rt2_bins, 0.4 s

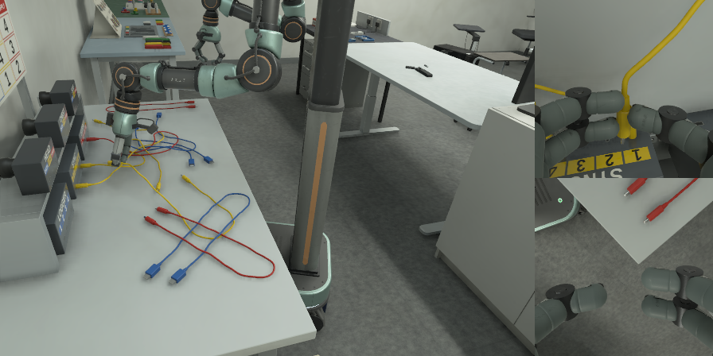R 351 -272 167, 9 1 -100, 96 -27 8, 24, tips 0 -21 130, 12 20 130, -12 20 131. L 430 396 70, 21 24 -95, -29 94 17, 3, tips 0 11 130, 12 -8 130, -12 -10 131. Base. Camera -40 1199 580, 7 -84 -53, -99 -12 5

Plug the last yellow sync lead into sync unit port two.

0 128 128 128 128 128 128 207 128 128 128 128 128 128 128 128 128 165 129 102 139 130 145 255 128 128 128 128 128 128 128 129 127 128 128 128
